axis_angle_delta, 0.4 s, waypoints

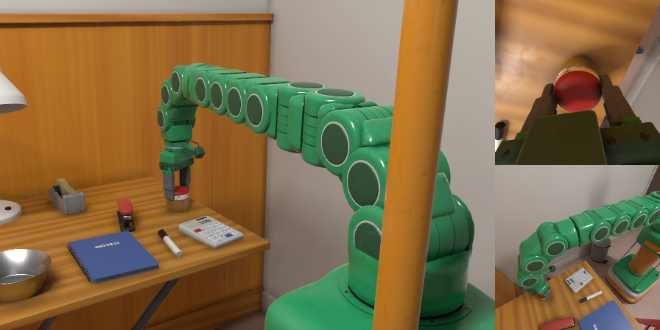R 907 -102 52, 0 0 -100, 40 -92 0, 60. Camera -405 638 584, 77 -58 -29, -60 -80 2

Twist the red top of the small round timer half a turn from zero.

position: 0.0 0.1 -1.2; rotation: 0.00 0.00 -1.00 42.0; gripper: 5.0
